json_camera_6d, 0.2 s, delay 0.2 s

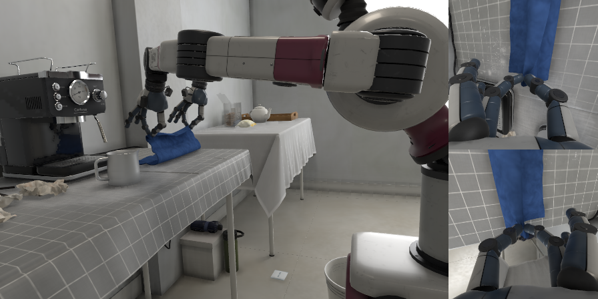R -139 -100 1257, -25 96 13, -89 -28 36, 0, tips 0 -9 144, 23 78 145, 0 8 145, -23 78 145. L -241 -60 1031, -20 85 49, 86 40 -33, 0, tips 0 11 145, 23 -78 145, 0 -6 147, -23 -78 145. Camera 948, -5 -99 -16
{"right": {"position": [-0.139, -0.100, 1.257], "rotation": [-0.377, 0.023, -0.926, -0.891, -0.284, 0.355], "gripper": 0.000, "thumb": [0.000, -0.009, 0.144], "index": [0.023, 0.078, 0.145], "middle": [0.000, 0.008, 0.145], "ring": [-0.023, 0.078, 0.145]}, "left": {"position": [-0.241, -0.060, 1.031], "rotation": [0.473, -0.354, 0.807, 0.858, 0.396, -0.329], "gripper": 0.000, "thumb": [0.000, 0.011, 0.145], "index": [0.023, -0.078, 0.145], "middle": [0.000, -0.006, 0.147], "ring": [-0.023, -0.078, 0.145]}}

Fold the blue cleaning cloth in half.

{"right": {"position": [-0.176, -0.059, 1.281], "rotation": [-0.365, 0.024, -0.931, -0.875, -0.349, 0.334], "gripper": 0.000, "thumb": [0.000, 0.014, 0.130], "index": [0.023, 0.077, 0.145], "middle": [0.000, -0.027, 0.122], "ring": [-0.023, 0.078, 0.145]}, "left": {"position": [-0.278, -0.020, 1.054], "rotation": [0.492, -0.338, 0.802, 0.819, 0.492, -0.295], "gripper": 0.000, "thumb": [0.000, -0.014, 0.130], "index": [0.023, -0.078, 0.145], "middle": [0.000, 0.032, 0.120], "ring": [-0.023, -0.078, 0.145]}}
